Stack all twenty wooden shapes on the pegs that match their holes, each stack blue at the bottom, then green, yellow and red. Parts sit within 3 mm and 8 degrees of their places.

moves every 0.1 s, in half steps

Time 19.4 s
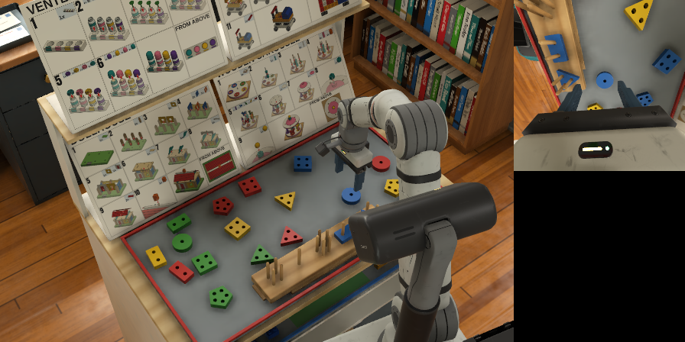C548 R544839548500600499447500585068e560725476

R514504616
R514506614502504500500
R512512614
R510522610502504500500
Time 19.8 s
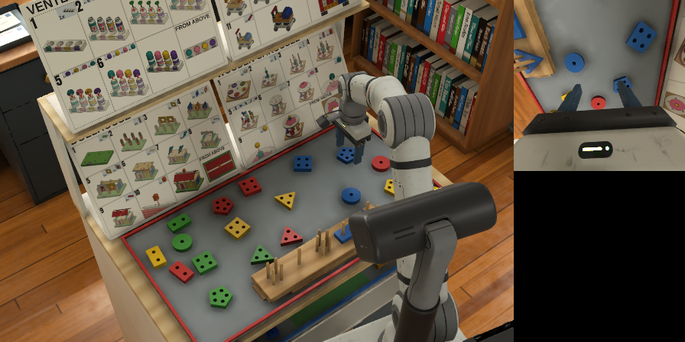C548 R547840573500600500449500586068e560736493

R510544600
R510560582
R507558552
R502544522
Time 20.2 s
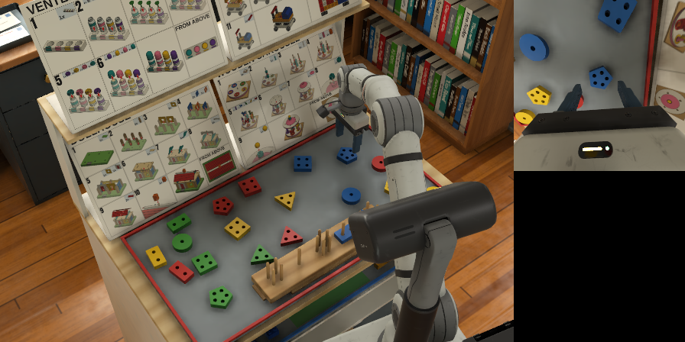C548 R548851590500600499450501587068e559751508

R498522504
hold
R500500500500502500500
hold
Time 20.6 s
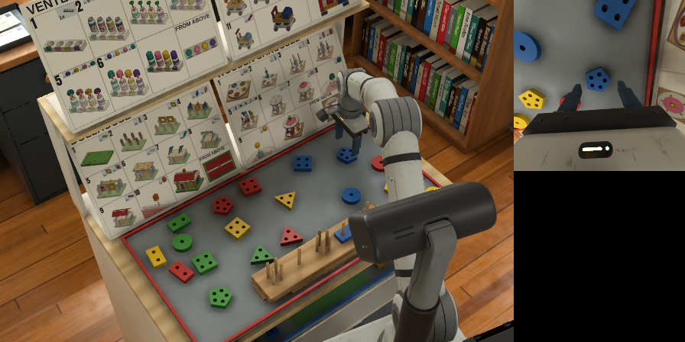C548 R548854591500600500450500587068e559753509

hold
R500526498
R500550498
R500550498
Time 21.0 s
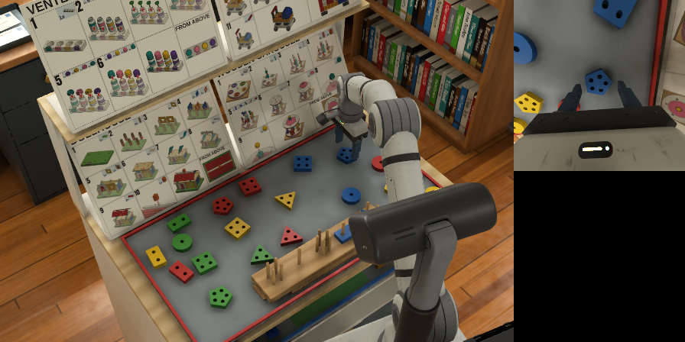C548 R548859591500600500451500587068e559755511

R500530498500500500485
R500514498
R500506500
hold
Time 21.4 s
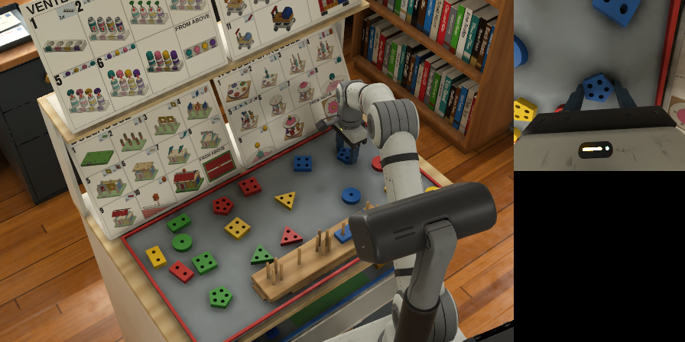C548 R548863591500600500451500587056e559757512

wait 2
R500500502500500500496
R500496502
R500488500
R498468496
